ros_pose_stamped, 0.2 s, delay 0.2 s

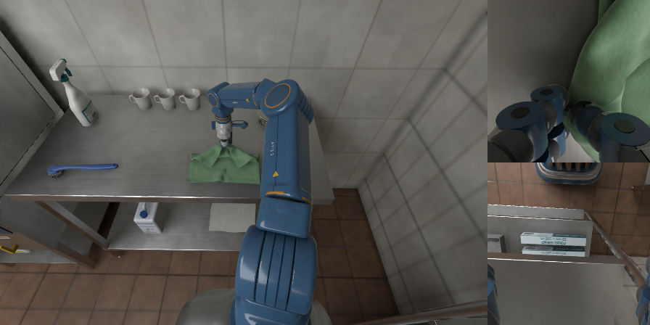R 379 11 1100, 0 0 -100, 0 100 0, 115, tips 0 -72 116, 15 70 117, -15 70 117. L -104 720 950, 1 -1 -100, 0 -100 1, 0, tips 0 11 117, 16 -9 120, -15 -10 121. Camera -21 76 1635, -1 62 -79, 100 1 0
right_pose: {position: {x: 0.3788, y: 0.0110, z: 1.1005}, orientation: {x: 0.000, y: -1.000, z: 0.000, w: 0.000}}
right_gripper: {position: 0.1146}
right_thumb: {thumb_x: 0.0000, thumb_y: -0.0716, thumb_z: 0.1158}
right_index: {index_x: 0.0153, index_y: 0.0704, index_z: 0.1174}
right_middle: {middle_x: -0.0153, middle_y: 0.0704, middle_z: 0.1174}
left_pose: {position: {x: -0.1038, y: 0.7204, z: 0.9503}, orientation: {x: 1.000, y: 0.003, z: 0.003, w: 0.004}}
left_gripper: {position: 0.0000}
left_thumb: {thumb_x: 0.0000, thumb_y: 0.0115, thumb_z: 0.1174}
left_index: {index_x: 0.0157, index_y: -0.0093, index_z: 0.1202}
left_middle: {middle_x: -0.0154, middle_y: -0.0101, middle_z: 0.1205}

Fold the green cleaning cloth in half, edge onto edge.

right_pose: {position: {x: 0.3786, y: 0.0109, z: 1.1006}, orientation: {x: 0.000, y: -1.000, z: 0.000, w: 0.000}}
left_pose: {position: {x: -0.1057, y: 0.7593, z: 0.9439}, orientation: {x: 1.000, y: 0.002, z: 0.002, w: -0.023}}
left_thumb: {thumb_x: 0.0000, thumb_y: 0.0045, thumb_z: 0.1135}
left_index: {index_x: 0.0148, index_y: -0.0056, index_z: 0.1189}
left_middle: {middle_x: -0.0148, middle_y: -0.0058, middle_z: 0.1188}
